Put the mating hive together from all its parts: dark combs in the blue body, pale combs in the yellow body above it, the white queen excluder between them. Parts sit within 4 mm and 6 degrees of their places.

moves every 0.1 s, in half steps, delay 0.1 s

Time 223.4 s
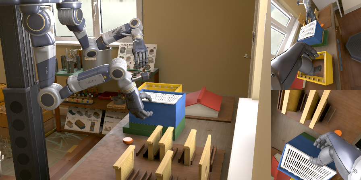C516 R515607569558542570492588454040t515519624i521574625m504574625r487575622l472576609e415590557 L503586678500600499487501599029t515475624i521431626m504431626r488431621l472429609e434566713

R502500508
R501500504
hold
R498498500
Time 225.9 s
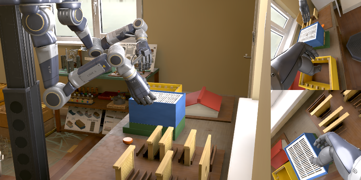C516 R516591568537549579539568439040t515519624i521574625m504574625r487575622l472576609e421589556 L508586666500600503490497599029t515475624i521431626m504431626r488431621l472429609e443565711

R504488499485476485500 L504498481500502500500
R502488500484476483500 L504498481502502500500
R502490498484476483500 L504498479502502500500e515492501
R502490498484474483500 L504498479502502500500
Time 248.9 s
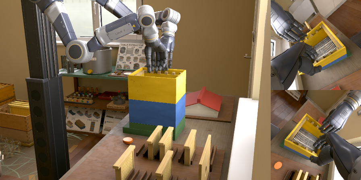C516 R518567576495599488546513588034t515522625i521571626m504571626r487571622l472573609e444547567 L532571613505599512538486592033t515477625i521429625m504429625r488429621l473427609e506530696

R497494462502530498500 L497464515
R497494452502530498500 L499472525498496500500
R498496447503530495500 L498478533
R498496445503530495500 L499484539498496502500
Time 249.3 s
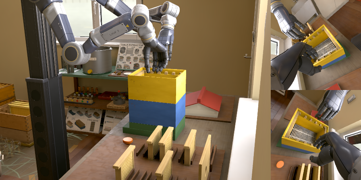C516 R517566566495599491565510575034t515522625i521571626m504571626r487571622l472573609e440548566 L532565618505599511535488593033t515477625i521429625m504429625r488429621l473427609e506529701

R498496447502528498500 L500486541
R498498449502528498500 L498486541498498500500
R499500453501530496500 L497488539498496500500
R500502457501530496500 L499492539498496500500
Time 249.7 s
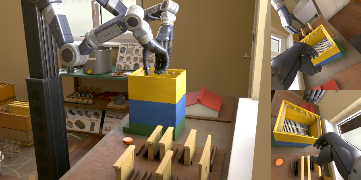C516 R518566556495600494579507561034t515522625i521571626m504571626r487571622l472573609e439549565 L532562626504599510533490594033t515477625i521429625m504429625r488429621l473427609e503530705

R503504463502530498500 L498494541498498500500
R503508463502530498500 L498494541498496500500
R501512465501528496500 L500494541498496500500e487500527
R501516465501528496500 L498494543498496500500
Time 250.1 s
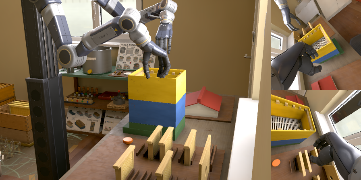C516 R519568548496600496591505542034t515522625i521571626m504571626r487571622l472573609e437550565 L533561635504600508531492595033t515477625i521429625m504429625r488429621l473427609e499532711

R501520465501530496500 L496494544498496500500
R501522465501530496500 L496494542498496502500
R502524467502530498500 L496494542498496502500
R504528469502530498500 L498496541498496500500
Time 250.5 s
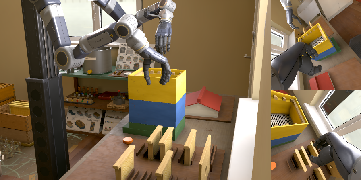C516 R519572540499600498598502520034t515522625i521571626m504571626r487571622l472573609e434552567 L532560644502600506528493596033t515477625i521429625m504429625r488429621l473427609e494533717

R506530468501528496500 L498496541498496500500
R506532466501528496500 L495496540498496500500
R506534466501530496500 L495496540498496500500
R506534468501530496500 L495498540498496500500
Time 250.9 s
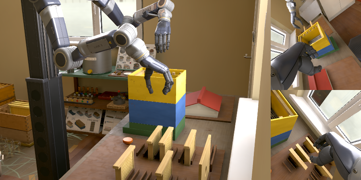C516 R522581532501600501600499495034t515522625i521571626m504571626r487571622l472573609e432553569 L532559654502600504524496597033t515477625i521429625m504429625r488429621l473427609e487536723

R506534468501530496500 L494498542498496502500e479500520
R508536468501530496500 L496498542498496502500
R508538470502528498500 L495498540498496500500
R508542470502528498500 L495498540498496500500
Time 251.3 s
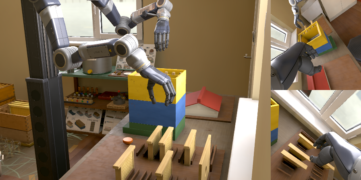C516 R523588526503600502597497475034t515522625i521571626m504571626r487571622l472573609e432553569 L532559662501600502522497598033t515477625i521429625m504429625r488429621l473427609e484536726

R508544468501530496500 L495498540498496500500
R508550470501530496500 L495498540498496500500
R511554471501530496500 L494498540498496500500
R511554473499528496500 L495498536498496500500
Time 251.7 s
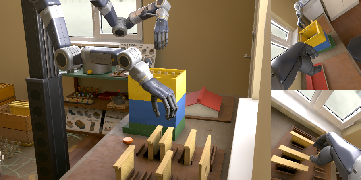C516 R526599519506600502589496454034t515522625i521571626m504571626r487571622l472573609e433553570 L531559671501600501519499598033t515477625i521429625m504429625r488429621l473427609e478537729

R510548478500522498500 L496498531
R507538482500516498500 L496500523500498502500
R506524487500512498500 L497500515
R501512494 L497500507
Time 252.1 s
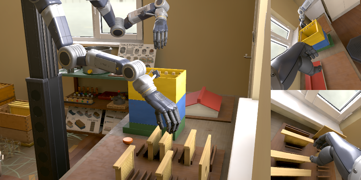C516 R529609514508600502580495440034t515522625i521571626m504571626r487571622l472573609e437551569 L531559677500600500517500599033t515477625i521429625m504429625r488429621l473427609e475538731

R498502498500502498500 L496498503
hold
hold
B500499501
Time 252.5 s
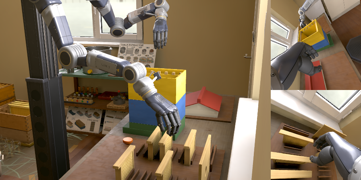C516 R529609514509600501579494439034t515522625i521571626m504571626r487571622l472573609e437551569 L531559678500600500517500599033t515477625i521429625m504429625r488429621l473427609e475538731

B499492510
B498478526
B498463543
L489494488500500498500 B498453555
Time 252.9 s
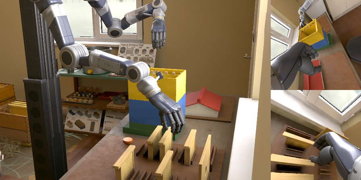C516 R535609517508600501584494446034t515522625i521571626m504571626r487571622l472573609e438551563 L525560680499600499509501600033t515477625i521429625m504429625r488429621l473427609e464538727

B497448561
B497448561
B497453555
B498464543
